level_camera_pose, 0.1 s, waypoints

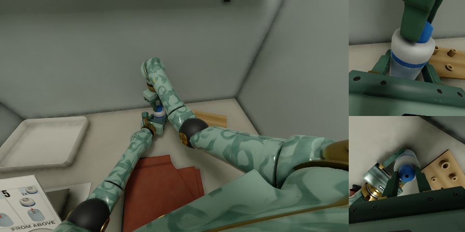R -81 479 454, 0 100 0, 69 0 73, 36. L -78 558 460, 32 30 90, 94 0 -33, 63. Base. Camera 599, 0 77 64, 100 0 0
R480620364500600500569500573036 L481640365532530590594500467063 B500500500

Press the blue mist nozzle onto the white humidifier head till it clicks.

R480619363500600500569500572000 L481639365532530590594500467053
